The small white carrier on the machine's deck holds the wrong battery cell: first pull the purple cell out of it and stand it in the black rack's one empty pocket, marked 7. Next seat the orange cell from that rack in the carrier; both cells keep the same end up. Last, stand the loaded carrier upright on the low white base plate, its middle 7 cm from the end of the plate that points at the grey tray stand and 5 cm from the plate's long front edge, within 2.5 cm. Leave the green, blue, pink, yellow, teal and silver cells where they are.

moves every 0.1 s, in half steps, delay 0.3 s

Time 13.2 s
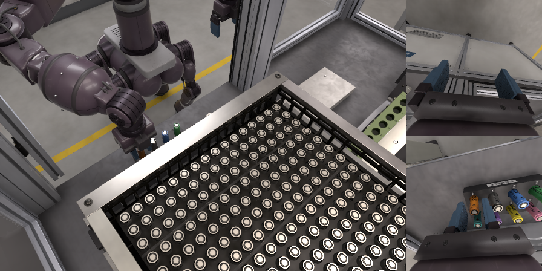C556 R458673353500600500577500564032e383615395 L523663478500600500576500565094e575635545

R500500500500500500469
hold
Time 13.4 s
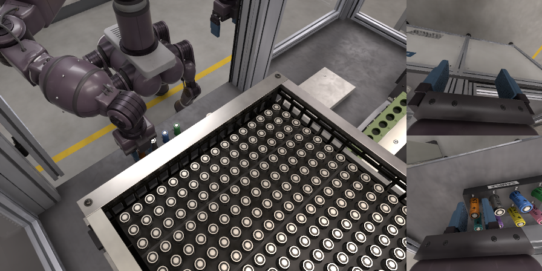C556 R458674353500600501577500564032e383616395 L523663478500600500576500565094e575635545

hold
hold
R500500500
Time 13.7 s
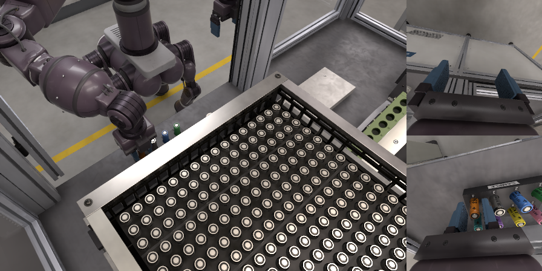C556 R458674353500600501577500564032e383616395 L523663478500600500576500565094e575635545

hold
hold
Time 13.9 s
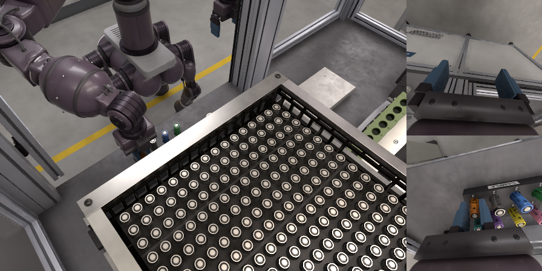C556 R458674353500600501577500564018e383616395 L523663478500600500576500565094e575635545

hold
R500478500
R500454500
R502432499
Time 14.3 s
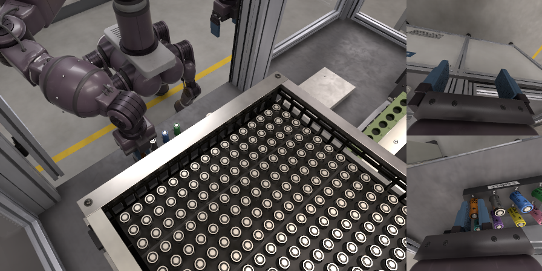C556 R458674353500600501577500564017e383616395 L523663478500600500576500565094e575635545

R504426502
R524434516
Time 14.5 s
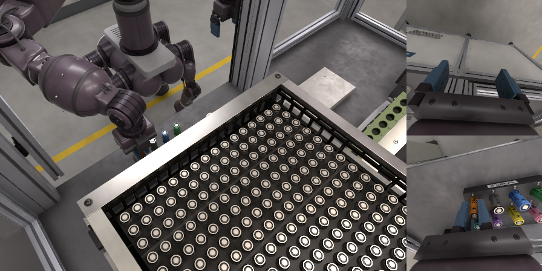C556 R458669353500600500577500564017e383614395 L523663478500600500576500565094e575635544

R545450531
R567472548
